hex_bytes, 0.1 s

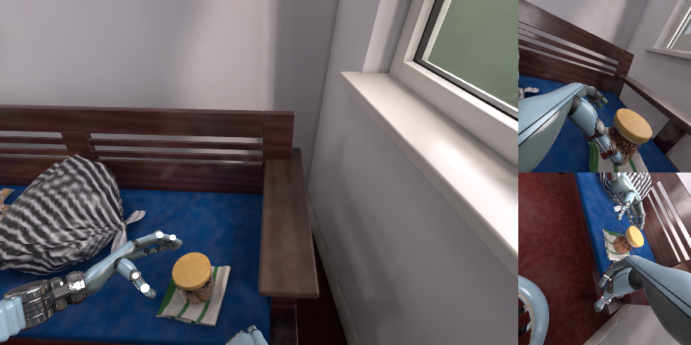R -15 584 105, 35 90 -26, -50 42 76, 37, tips 16 62 127, 25 116 128, 6 116 127, -11 117 122, -28 119 106. L -231 580 333, 85 50 -18, -20 0 -98, 108, tips 16 -23 126, 25 -156 127, 7 -156 127, -12 -156 122, -28 -156 103. Head -6 40. Camera 1163, 0 65 76, 100 0 0

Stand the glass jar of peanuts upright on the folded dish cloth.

800800800800800800A69800800800800800800800800800800800800800800800897804734800800800000800800800800800800800800800800800800800800800800800
